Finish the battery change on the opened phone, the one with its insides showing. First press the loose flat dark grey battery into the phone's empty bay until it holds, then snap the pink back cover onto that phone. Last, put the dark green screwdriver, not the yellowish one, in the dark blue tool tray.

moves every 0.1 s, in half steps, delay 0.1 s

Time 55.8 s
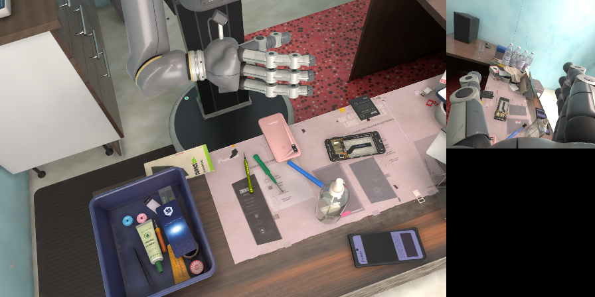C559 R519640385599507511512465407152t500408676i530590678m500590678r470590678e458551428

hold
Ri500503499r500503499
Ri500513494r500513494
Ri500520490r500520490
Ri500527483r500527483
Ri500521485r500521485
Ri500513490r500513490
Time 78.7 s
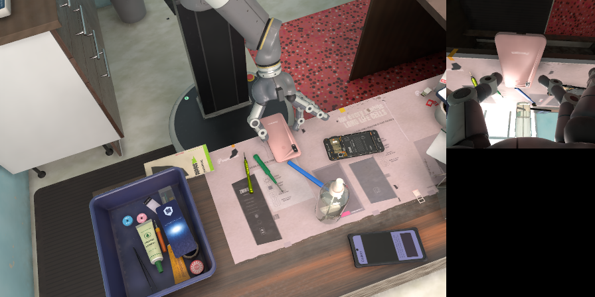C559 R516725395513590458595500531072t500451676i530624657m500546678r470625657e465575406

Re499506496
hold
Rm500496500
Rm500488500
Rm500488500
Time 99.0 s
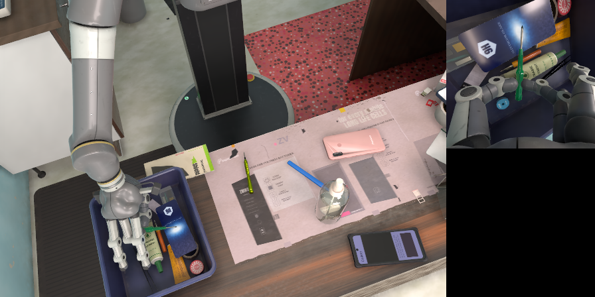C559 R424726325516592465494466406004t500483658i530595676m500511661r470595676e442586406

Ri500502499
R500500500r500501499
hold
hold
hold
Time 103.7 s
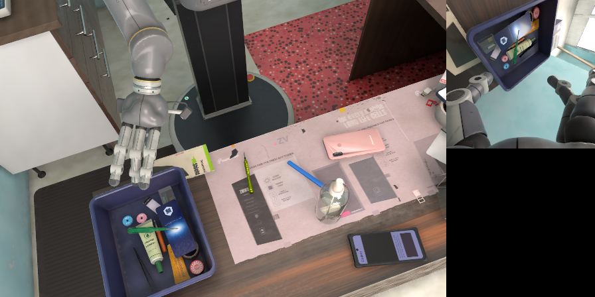C559 R432687352480574436504435424110t500432676i530625657m500566678r470624657e419556448

hold
hold
hold
hold
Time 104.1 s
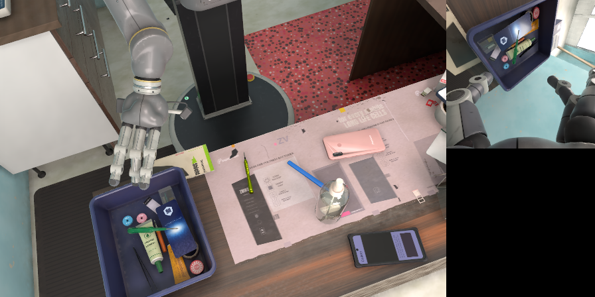C559 R432687352480574436504435424110t500432676i530625657m500566678r470624657e419556448

hold
hold
hold
hold
hold
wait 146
done
